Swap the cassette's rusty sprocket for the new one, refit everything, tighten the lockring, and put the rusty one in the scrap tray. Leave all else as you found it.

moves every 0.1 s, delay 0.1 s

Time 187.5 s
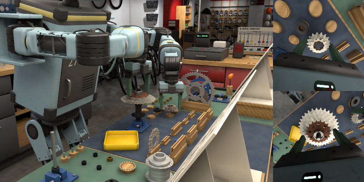C515 R501578518500600500572500569094e466525449 L539608553500600500600500501074e535528626

R500503501
R499503501
R499502500
R500502500
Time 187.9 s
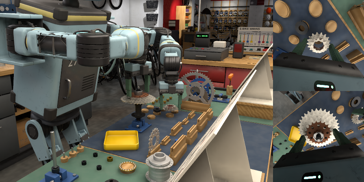C515 R500579519500600500572500569094e466525450 L539608553500600500600500501074e535528626

hold
R500501501
R500501501
R500501500
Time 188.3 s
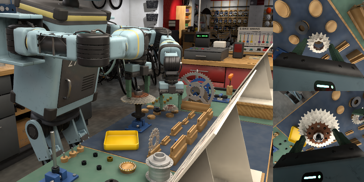C515 R501580519500600500572500569094e466525450 L539608553500600500600500501074e535528626

R500501500
R500502500
hold
hold
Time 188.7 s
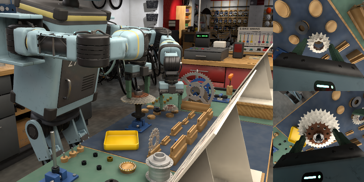C515 R501581519500600500572500569094e466526450 L539608553500600500600500501074e535528626

R500500500
R500501500
hold
R500501500
hold
R500502500
hold
R500500500
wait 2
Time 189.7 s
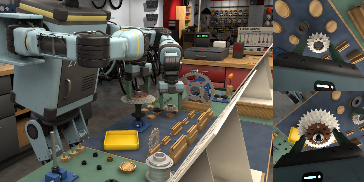C515 R501581519500600500572500569094e466526450 L539608553500600500600500501074e535528626

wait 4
R501500500500500500460
R501500500500500500460
R500500499500500500460
R501500500500500500490
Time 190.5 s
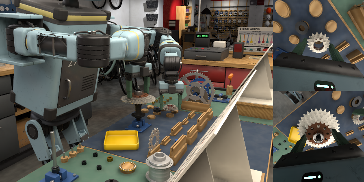C515 R501581519500600500572500569087e466526450 L539608553500600500600500501074e535528626

R500500500500500500490
R500500500500500499490
hold
hold
hold
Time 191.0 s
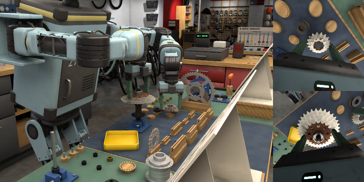C515 R501581519500600500572500569086e466526450 L539608553500600500600500501074e535528626

hold
R500499500
hold
R500498500
R500498500
R500498500
R500497499
